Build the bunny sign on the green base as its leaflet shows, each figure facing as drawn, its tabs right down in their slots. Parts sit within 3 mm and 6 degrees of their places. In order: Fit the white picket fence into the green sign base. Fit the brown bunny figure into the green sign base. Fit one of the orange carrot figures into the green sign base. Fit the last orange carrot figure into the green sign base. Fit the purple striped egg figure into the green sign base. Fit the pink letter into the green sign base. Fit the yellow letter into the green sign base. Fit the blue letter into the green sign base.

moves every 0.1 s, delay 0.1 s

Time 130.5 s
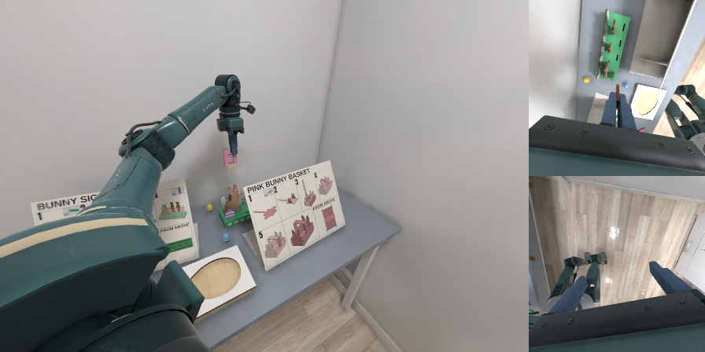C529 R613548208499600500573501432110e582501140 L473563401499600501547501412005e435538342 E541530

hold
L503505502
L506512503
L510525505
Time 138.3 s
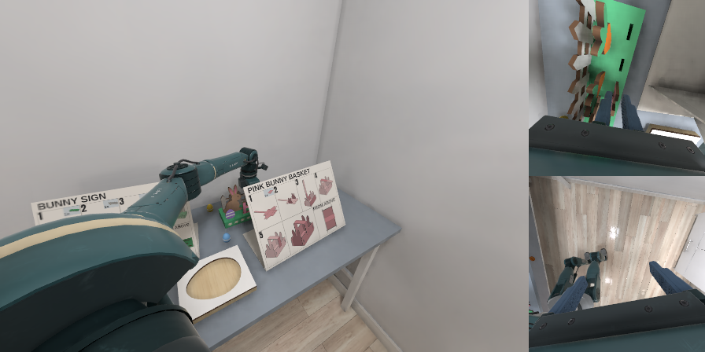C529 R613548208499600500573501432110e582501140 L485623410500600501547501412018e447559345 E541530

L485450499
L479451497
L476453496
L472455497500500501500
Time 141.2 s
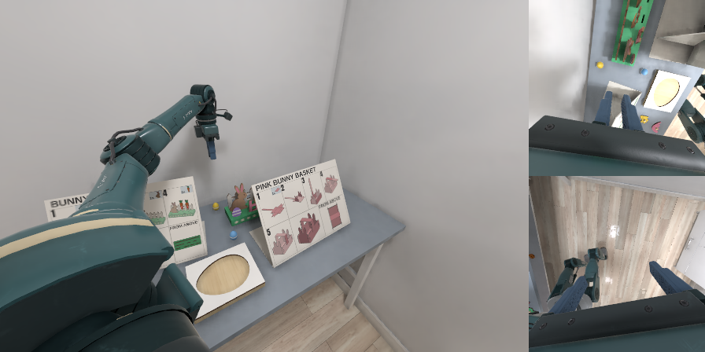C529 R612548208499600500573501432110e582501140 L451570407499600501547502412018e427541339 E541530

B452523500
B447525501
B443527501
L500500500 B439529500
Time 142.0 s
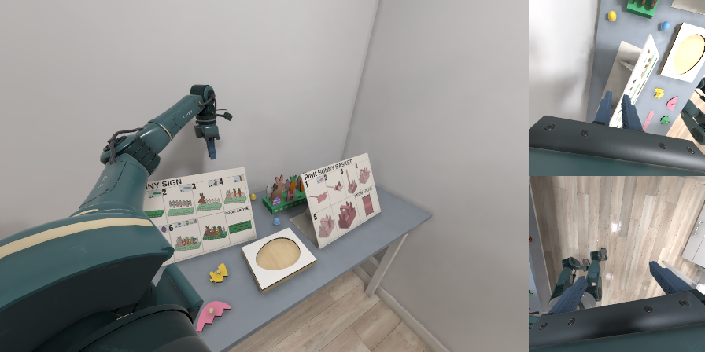C529 R613548208499600500573501432110e582501140 L451570407499600501547502412018e427541340 E541530

B435531500
B436530500
B439529500
B443527501
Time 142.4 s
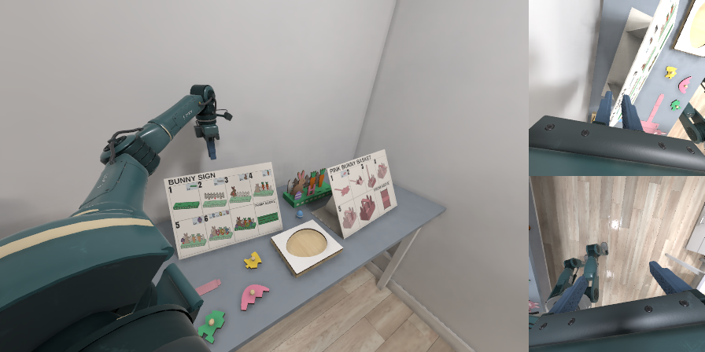C529 R613548208499600500573501432110e582501140 L451570407499600501547502412018e427541340 E541530

B447526501
B452523500
B458520500
B465517500
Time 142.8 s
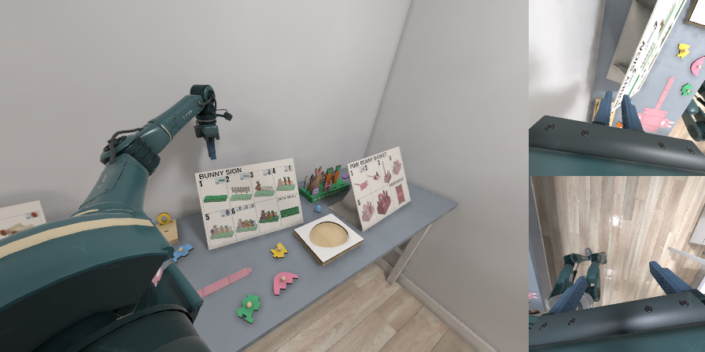C529 R613547208500600500573500432110e582501140 L451570407499600501547502412018e427541340 E541530

B471514500
B478511500
B486507500
B493503500
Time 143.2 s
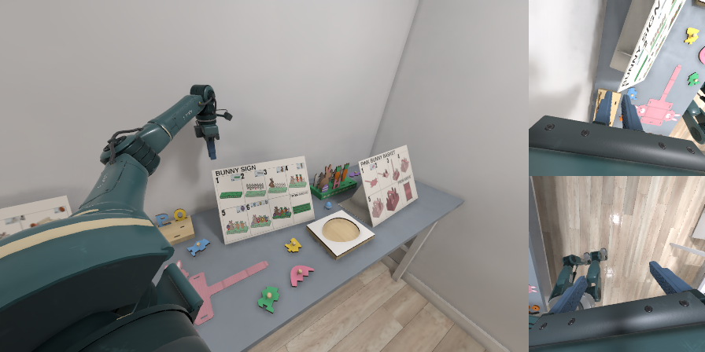C529 R613547208500600500573500432110e582501140 L451570407499600501547502412018e428541340 E541530

hold
hold
hold
hold
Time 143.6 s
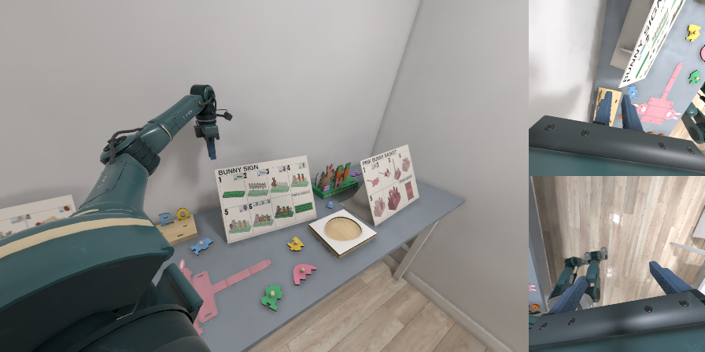C529 R613548208499600500573501432110e582501140 L451570407499600501547502412018e427541340 E541530

L493502498
L486506496
L477516495
L470526494
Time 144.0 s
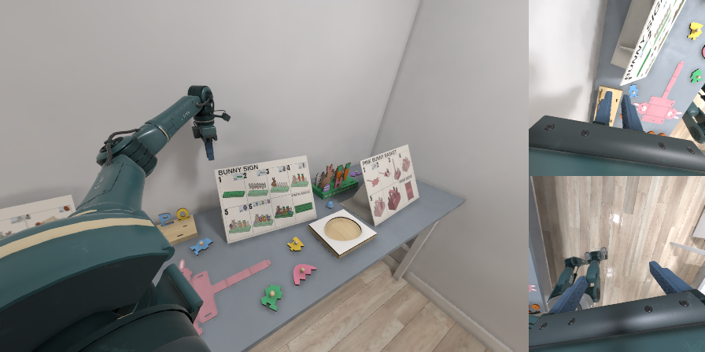C529 R613548208499600500573501432110e582501140 L448571406499600501547502412018e425541338 E541530

L466534494
L465539495
L466542495
L467542495
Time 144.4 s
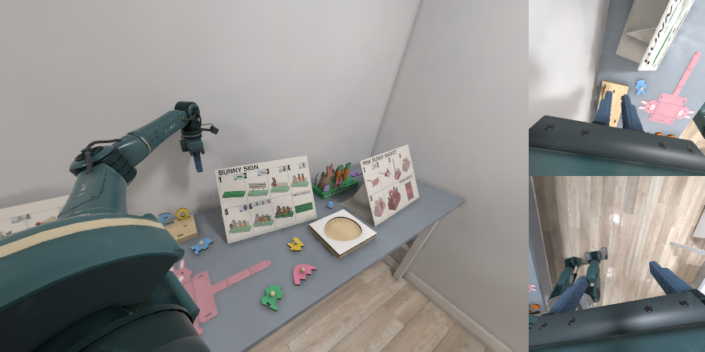C529 R613548208499600500573501432110e582501140 L435585404499600501547502412018e415545333 E541530

L468542494
L468543493500500499500
L470544494
L474542495
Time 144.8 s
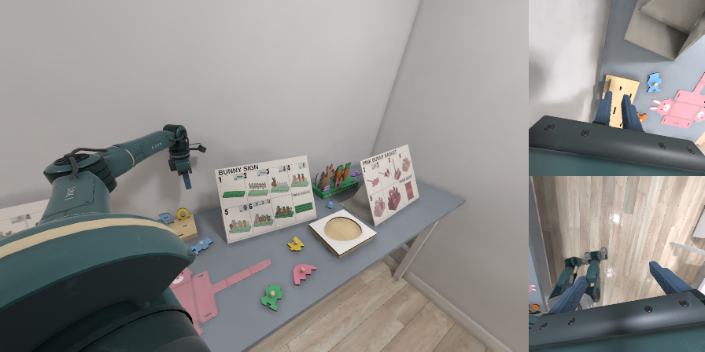C529 R613548208499600500573501432110e582501140 L422603401499600501547501412018e408546327 E541530

L479536496
L484529496
L490521498
L496514499
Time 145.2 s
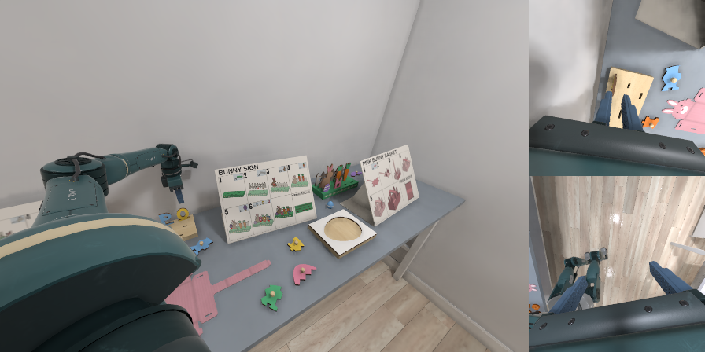C529 R613548208499600500573501432110e582501140 L412618399500600501547501412018e407547326 E541530

L500507500
hold
hold
hold
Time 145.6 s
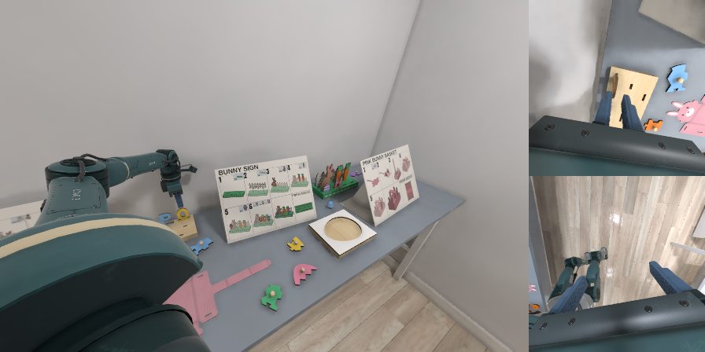C529 R613548208499600500573501432110e582501140 L411622399500600501547501412018e407548326 E541530

hold
L498509501
L497519502
L498523501
L499520500
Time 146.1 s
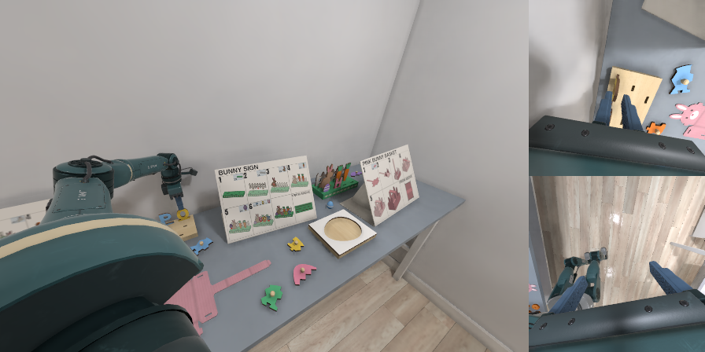C529 R613548208499600500573501432110e582501140 L411627400500600501547501412018e408549327 E541530

L499515500
L499511501
L500506501
hold
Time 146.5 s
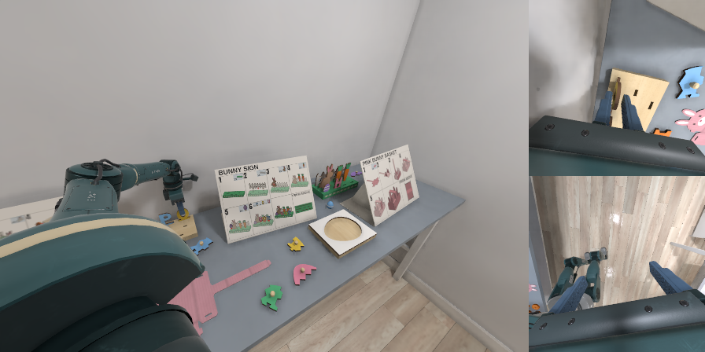C529 R613548208499600500573501432110e582501140 L410633400500600501547501412018e410551329 E541530

L499500500
L499500500500500500482
hold
hold
hold
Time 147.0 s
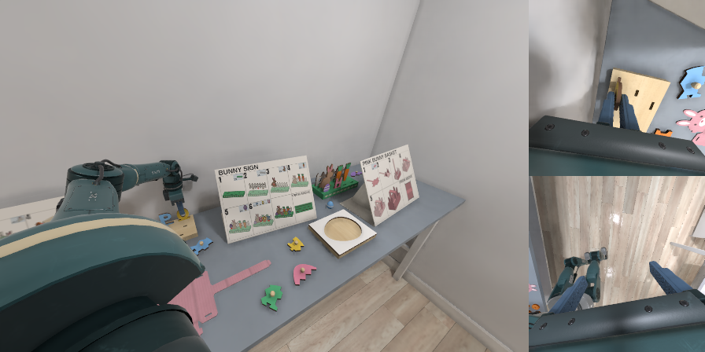C529 R613548208499600500573501432110e582501140 L410633400500600501547501412006e411552329 E541530

hold
hold
L501493500
L501485501
L502475501
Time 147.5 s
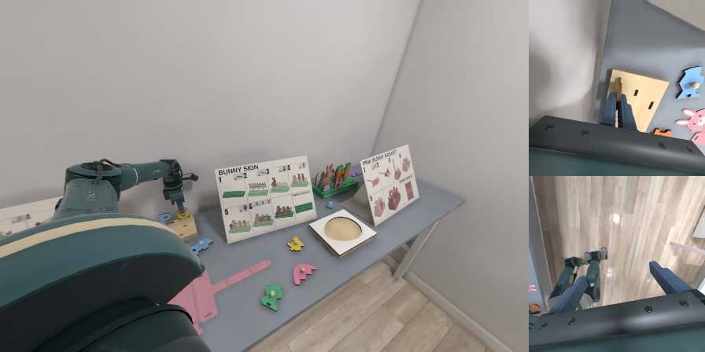C529 R613548208499600500573501432110e582501140 L410631400499600501547501412005e411551329 E541530

L506468501
L513459501
L519453501
L522451502
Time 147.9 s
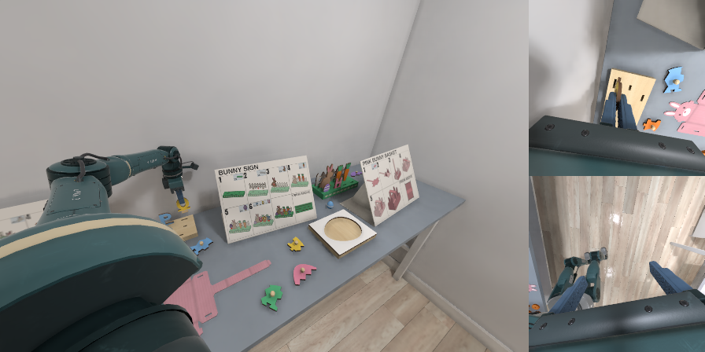C529 R613548208499600500573500432110e582501140 L414617400500600501547501412005e408548327 E541530

L523452502
L526452501
L527452501
L527453500
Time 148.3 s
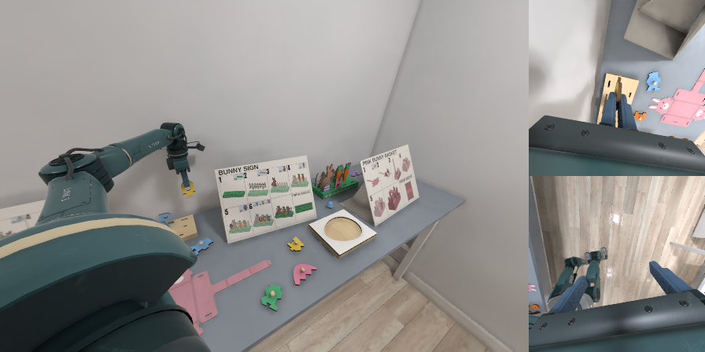C529 R613548208500600500573500432110e582501140 L424596401500600501547501412005e408546327 E541530

L527455500
Re500500500 L526456501e516493513
L526457502
L526459502
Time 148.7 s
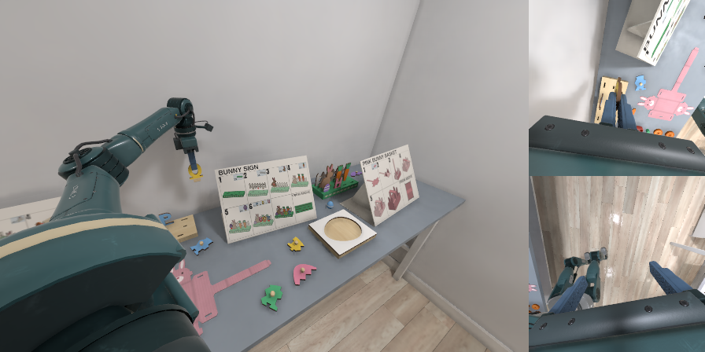C529 R613548208500600500573500432110e582501140 L435577401500600501547501412005e413544331 E541530

L527463501
L524468500e517482509
L521473500e512477504
L514485500e507484502
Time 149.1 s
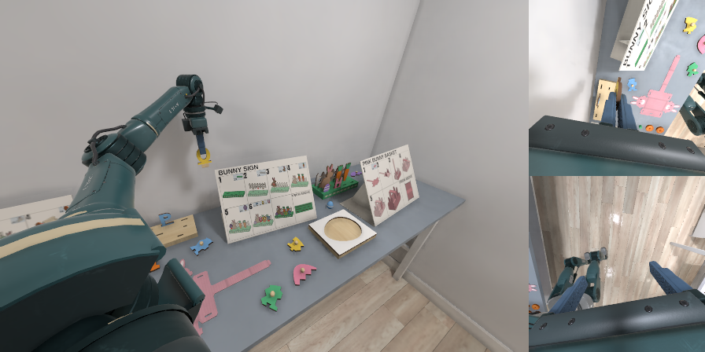C529 R613548208499600500573500432110e582501140 L445562401499600501547501412005e421539336 E541530

L508499501e502497499
L502506501e498501498
L500504501500500500500
hold
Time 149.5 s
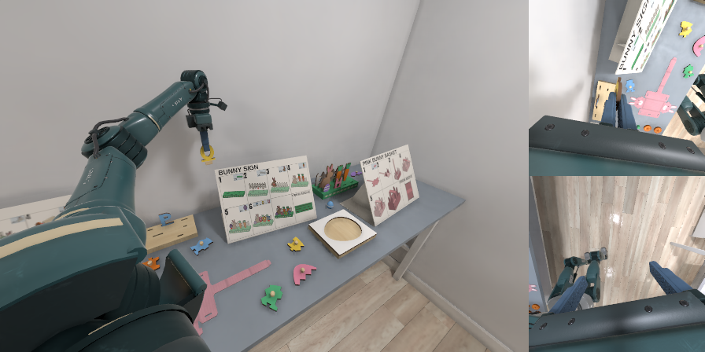C529 R613548208499600500573500432110e582501140 L448561402499600501547501412005e423535337 E541530

hold
hold
B503499500
B508496500
L501500500 B515493500
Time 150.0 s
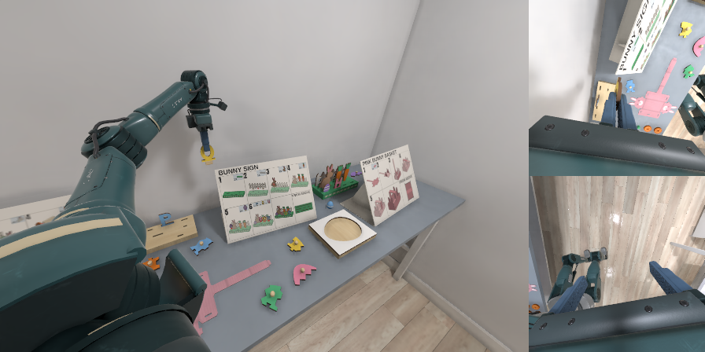C529 R613548208500600500573500432110e582501140 L449561402499600501547501412005e423535337 E541530

B522489500
B529486500
B536483500
B542481500
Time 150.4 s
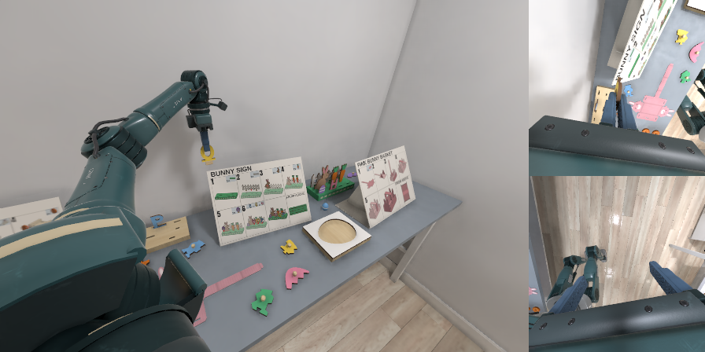C529 R613548208500600500573500432110e582501140 L449561402500600501547501412005e423535337 E541530

B547478500
B552476500
B556473500
B560472500
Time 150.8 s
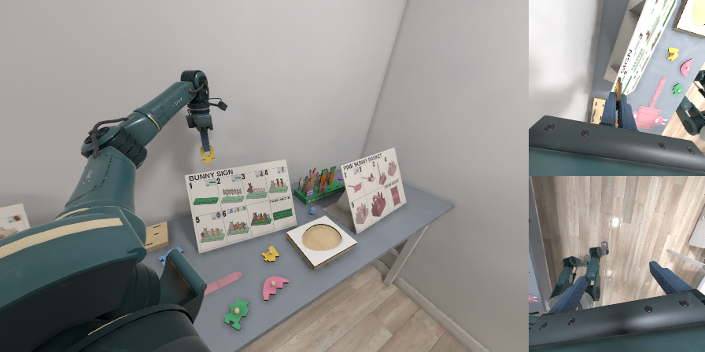C529 R613548208500600500573500432110e582501140 L449561402500600501547501412005e423535337 E541530

B563470500
B565469500
B567469500
B568469500
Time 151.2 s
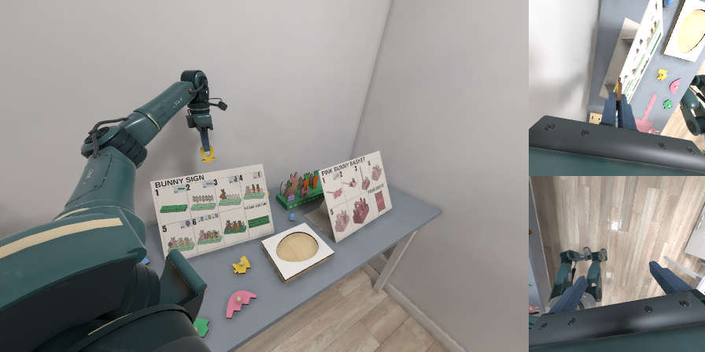C529 R613548208500600500573500432110e582501140 L449561402499600501547501412005e423535337 E541530

B568468499
B566468499
B564470500
B562471500
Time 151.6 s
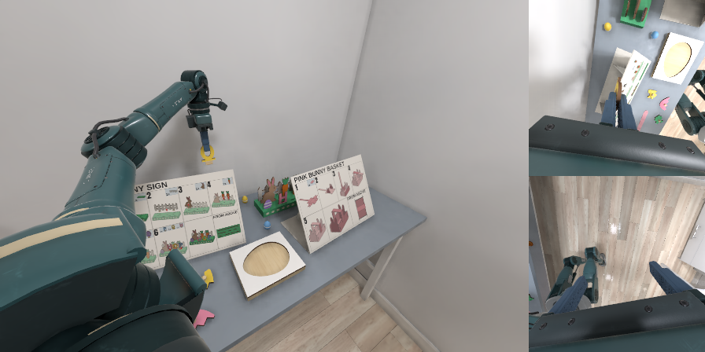C529 R613548208499600500573501432110e582501140 L449561402499600501547501412005e423535337 E541530

B559472500
B555474500
B550477500
B545479500
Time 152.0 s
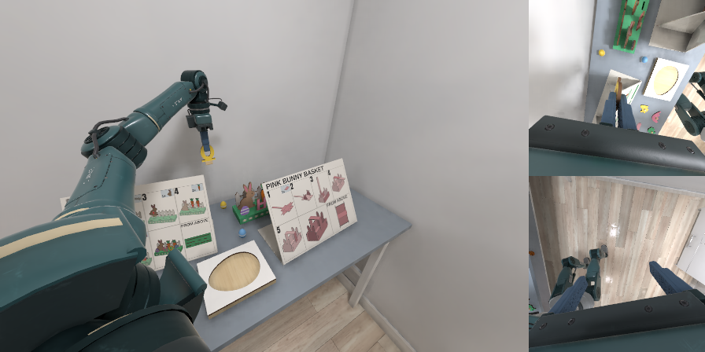C529 R612548208499600500573501432110e582501140 L448561402499600501547501412005e423535337 E541530

B540481500
B534484500
B527488500
B519491500
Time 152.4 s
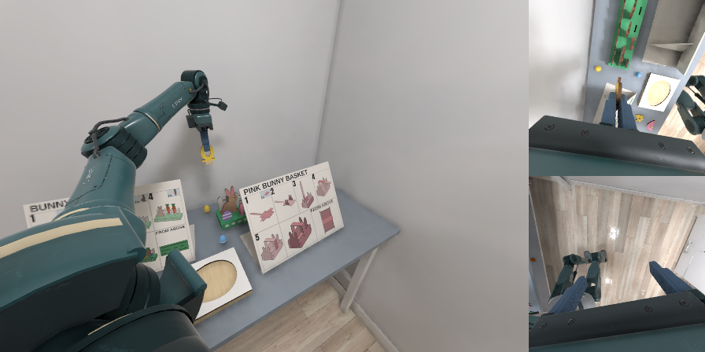C529 R612548208499600500573501432110e582501140 L448561402499600501547501412005e423535337 E541530

B512494500
B506497500
hold
hold
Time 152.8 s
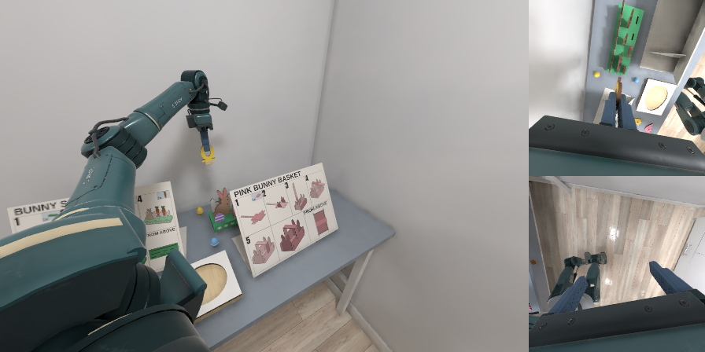C529 R612548208499600500573501432110e582501140 L448561402499600501547501412005e423535337 E541530

L506501501
L516504503
L526515506
L532526507
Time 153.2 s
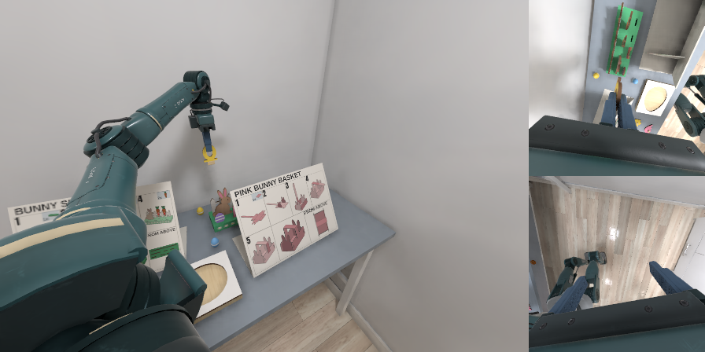C529 R613548208500600500573501432110e582501140 L452561402500600501547501412005e425535338 E541530

L534536507
L534540507
L533542507
L533543508
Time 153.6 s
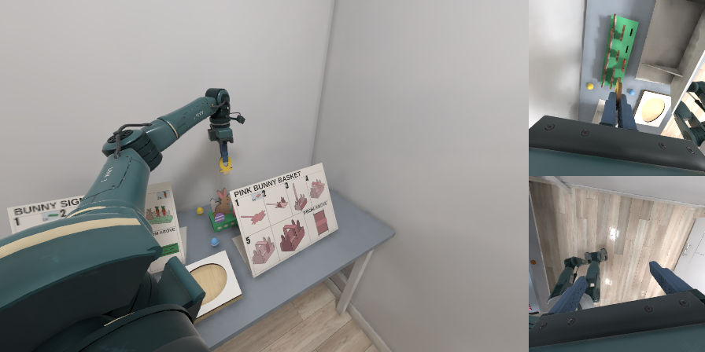C529 R613548208499600500573501432110e582501140 L465575405499600501547501412005e430538341 E541530

L531545507
L528546505
L525546505
L522545506
